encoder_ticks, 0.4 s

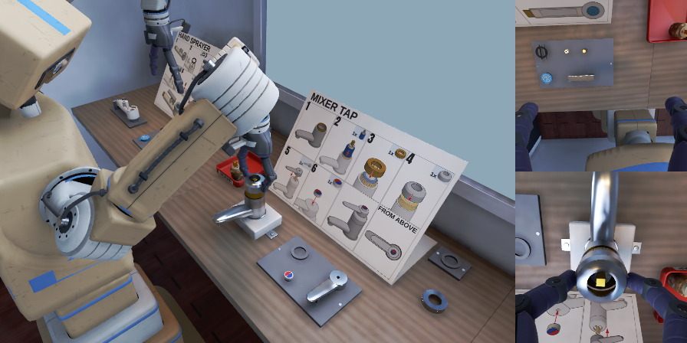R joints 139 21 -123 100 -69 39 75, 401 -213 132, 0 0 -100, 0 100 0, 46, tips 0 -31 145, 0 31 146. L joints 154 1 -126 75 -84 66 -123, 382 148 271, 0 0 -100, 0 -100 0, 126, tips 0 75 146, 0 -74 147. Torso joints 381. Base. Camera -17 -727 677, 50 61 -62, 77 -64 0
3632,2283,653,3191,1265,2487,2898,46,0,-31,145,0,31,146,3804,2058,618,2906,1097,2797,652,126,0,75,146,0,-74,147,381,0,0,2048

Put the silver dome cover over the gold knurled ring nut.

3620,2287,654,3200,1271,2472,2907,31,0,-9,139,0,-1,135,3804,2058,618,2906,1097,2797,652,126,0,75,146,0,-74,147,381,0,0,2048
